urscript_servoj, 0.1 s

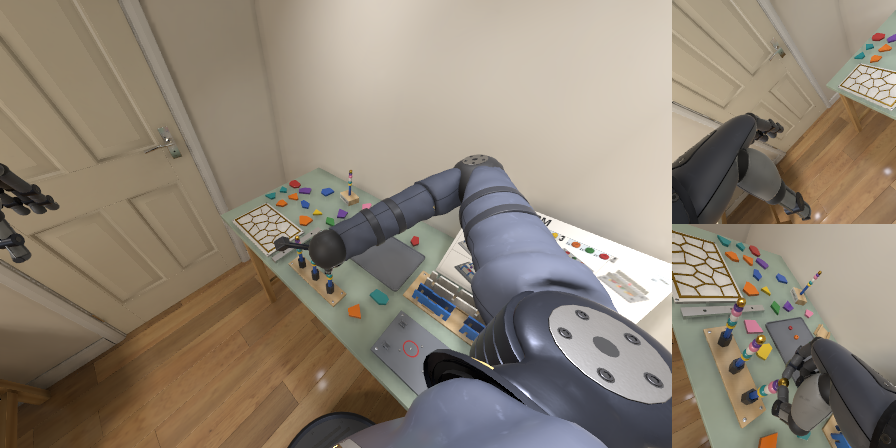R joints 87 49 -109 128 43 -95 125, 453 -222 148, 1 1 -100, 76 -64 0, 3, tips 18 34 106, 18 58 108, 7 45 65, -10 42 57, -21 41 52. L joints 77 37 -35 106 55 -115 42, 549 217 438, 0 0 -100, -100 0 0, 96, tips 15 12 123, 21 -106 124, 4 -106 125, -13 -107 122, -28 -104 102. Torso joints 750. Base. Head -31 44. Camera 121 -42 666, 62 -37 -69, -51 -86 0
servoj([1.5143, 0.8512, -1.9044, 2.2392, 0.7557, -1.6585, 2.1875]) # right
rq_move(248) # right
set_thumb([0.018, 0.034, 0.106]) # right
set_index([0.018, 0.058, 0.108]) # right
set_middle([0.007, 0.045, 0.065]) # right
set_ring([-0.010, 0.042, 0.057]) # right
set_little([-0.021, 0.041, 0.052]) # right
servoj([1.3422, 0.6387, -0.6177, 1.8521, 0.9611, -2.0052, 0.7406]) # left
rq_move(0) # left
set_thumb([0.015, 0.012, 0.123]) # left
set_index([0.021, -0.106, 0.124]) # left
set_middle([0.004, -0.106, 0.125]) # left
set_ring([-0.013, -0.107, 0.122]) # left
set_little([-0.028, -0.104, 0.102]) # left
set_torso([0.750])
set_base([0.000, 0.000, 0.0000])
set_head([-0.5377, 0.7594])

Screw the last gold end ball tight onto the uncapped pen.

servoj([1.4512, 0.7137, -1.8187, 2.0877, 0.9793, -1.8797, 2.5650]) # right
rq_move(254) # right
set_thumb([0.018, 0.035, 0.105]) # right
set_index([0.019, 0.054, 0.107]) # right
set_ring([-0.010, 0.043, 0.057]) # right
servoj([1.3283, 0.6432, -0.6177, 1.8626, 0.9578, -1.9975, 0.7442]) # left
set_torso([0.755])
set_base([0.000, 0.000, 0.0004])
set_head([-0.5352, 0.7604])
